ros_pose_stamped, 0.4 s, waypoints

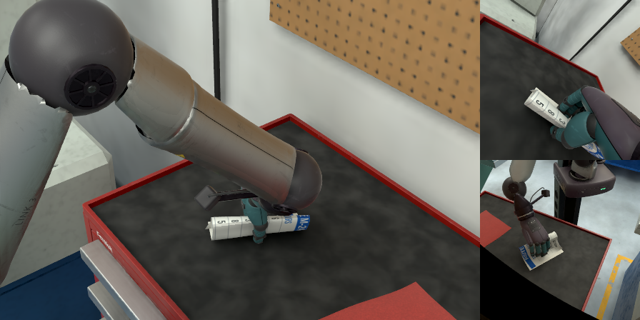R 430 -315 17, 7 -1 -100, 94 32 7, 11, tips 15 33 125, 21 59 125, 4 59 125, -13 54 122, -28 56 110. Camera -317 -375 720, 79 9 -60, 12 -99 1
pose: {position: {x: 0.4304, y: -0.3151, z: 0.0174}, orientation: {x: 0.582, y: 0.812, z: 0.019, w: 0.032}}
gripper: {position: 0.0106}
thumb: {thumb_x: 0.0154, thumb_y: 0.0334, thumb_z: 0.1246}
index: {index_x: 0.0213, index_y: 0.0588, index_z: 0.1255}
middle: {middle_x: 0.0037, middle_y: 0.0592, middle_z: 0.1252}
ring: {ring_x: -0.0126, ring_y: 0.0539, ring_z: 0.1217}
little: {little_x: -0.0280, little_y: 0.0559, little_z: 0.1096}

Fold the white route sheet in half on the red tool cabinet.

pose: {position: {x: 0.4284, y: -0.3156, z: 0.0142}, orientation: {x: 0.581, y: 0.812, z: -0.045, w: -0.021}}
gripper: {position: 0.0115}
thumb: {thumb_x: 0.0155, thumb_y: 0.0327, thumb_z: 0.1239}
index: {index_x: 0.0208, index_y: 0.0607, index_z: 0.1255}
middle: {middle_x: 0.0037, middle_y: 0.0618, middle_z: 0.1251}
ring: {ring_x: -0.0126, ring_y: 0.0584, ring_z: 0.1217}
little: {little_x: -0.0280, little_y: 0.0599, little_z: 0.1096}
